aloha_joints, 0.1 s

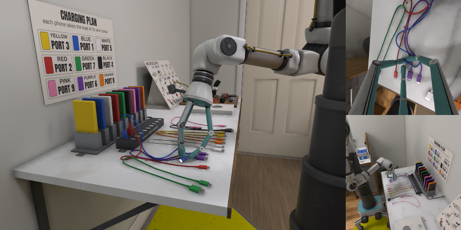R joints -9 15 -34 115 20 -78 148, 365 -3 24, 15 39 -91, -33 -84 -42, 13, tips 0 -4 199, 16 8 199, -15 9 199. Torso joints 520. Base. Camera 214 562 286, 30 -92 -25, -95 -30 -2
[-0.150, 0.254, -0.590, 2.010, 0.351, -1.364, 2.586, 0.07, 0.000, -0.004, 0.199, 0.016, 0.008, 0.199, -0.015, 0.009, 0.199, 0.520, 0.000, 0.000, 0.000]

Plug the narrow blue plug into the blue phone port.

[-0.101, 0.235, -0.631, 1.973, 0.306, -1.437, 2.614, 0.07, 0.000, -0.004, 0.199, 0.016, 0.008, 0.200, -0.015, 0.009, 0.199, 0.520, 0.000, 0.000, 0.000]
